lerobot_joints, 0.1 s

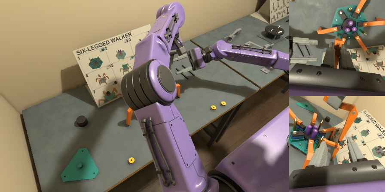R joints 64 63 111 105 -27 -39 78, 559 -111 192, 32 92 -23, 74 -9 66, 50. L joints 129 0 57 65 -9 -101 61, 533 -25 253, -1 0 -100, 34 94 0, 15. Torso joints 692. Base. Camera 100 361 745, 54 -34 -77, -55 -83 -2
{"right_j1.pos": 63.5, "right_j2.pos": 63.0, "right_j3.pos": 110.8, "right_j4.pos": 104.6, "right_j5.pos": -26.8, "right_j6.pos": -38.9, "right_j7.pos": 77.9, "right_grip.pos": 54, "left_j1.pos": 129.0, "left_j2.pos": -0.4, "left_j3.pos": 57.2, "left_j4.pos": 64.6, "left_j5.pos": -9.5, "left_j6.pos": -100.9, "left_j7.pos": 61.4, "left_grip.pos": 16, "t1.pos": 692.2, "forward.pos": 0.0, "left.pos": 0.0, "turn_left.pos": 0.0}

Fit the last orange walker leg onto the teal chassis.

{"right_j1.pos": 65.7, "right_j2.pos": 67.7, "right_j3.pos": 109.9, "right_j4.pos": 108.0, "right_j5.pos": -38.3, "right_j6.pos": -45.6, "right_j7.pos": 68.3, "right_grip.pos": 54, "left_j1.pos": 129.1, "left_j2.pos": -0.4, "left_j3.pos": 57.2, "left_j4.pos": 64.7, "left_j5.pos": -9.6, "left_j6.pos": -100.7, "left_j7.pos": 61.4, "left_grip.pos": 8, "t1.pos": 692.8, "forward.pos": -0.1, "left.pos": 0.0, "turn_left.pos": 0.0}
